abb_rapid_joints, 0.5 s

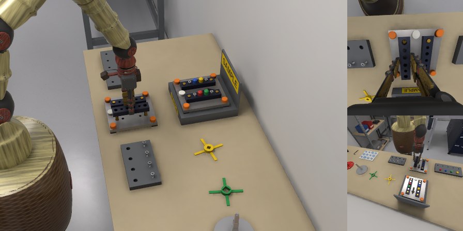R joints -32 16 39 99 0 25 31, 452 263 76, 1 1 -100, -1 100 1, 32. Torso joints 269. Base. Camera 308 -1055 1298, 17 70 -69, 97 -23 0
MoveAbsJ [-31.8,16.2,38.9,98.7,0.3,25.4,31.2], vmax, fine, tool0;
g_MoveTo 31.6;
Set_torso [268.7];
Set_base [0.0,0.0,0.0];

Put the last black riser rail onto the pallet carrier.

MoveAbsJ [-31.8,17.9,39.7,97.8,0.3,23.6,31.2], vmax, fine, tool0;
g_MoveTo 0.0;
